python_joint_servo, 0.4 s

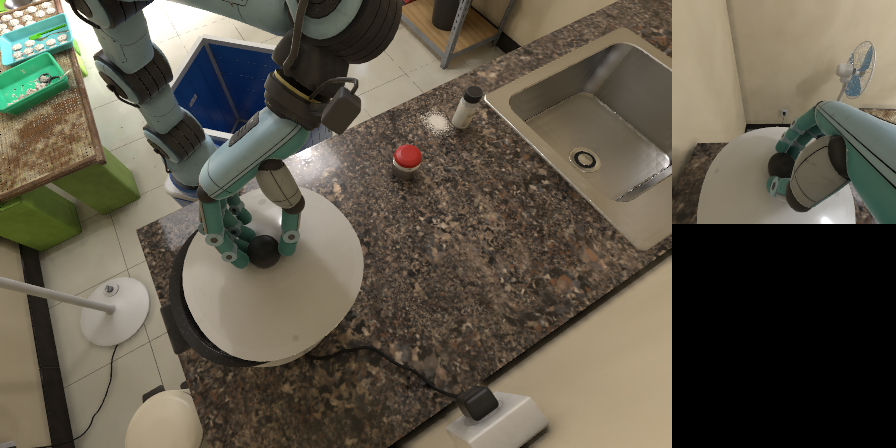R joints -70 10 9 63 -45 105 137, 611 495 287, 43 20 -88, 41 -91 -1, 35, tips 18 31 147, 26 84 149, 4 84 150, -14 77 145, -33 80 130. Camera 713 623 649, -39 -13 -91, -26 96 -3
arm.servo_j([-1.229, 0.180, 0.161, 1.104, -0.790, 1.831, 2.392])
arm.gripper.move(0.035)
arm.move_thumb(0.018, 0.031, 0.147)
arm.move_index(0.026, 0.084, 0.149)
arm.move_middle(0.004, 0.084, 0.150)
arm.move_ring(-0.014, 0.077, 0.145)
arm.move_little(-0.033, 0.080, 0.130)

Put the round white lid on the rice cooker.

arm.servo_j([-1.178, 0.142, 0.189, 1.161, -0.783, 1.834, 2.451])
arm.gripper.move(0.020)
arm.move_thumb(0.023, 0.071, 0.131)
arm.move_index(0.024, 0.058, 0.141)
arm.move_middle(0.005, 0.068, 0.144)
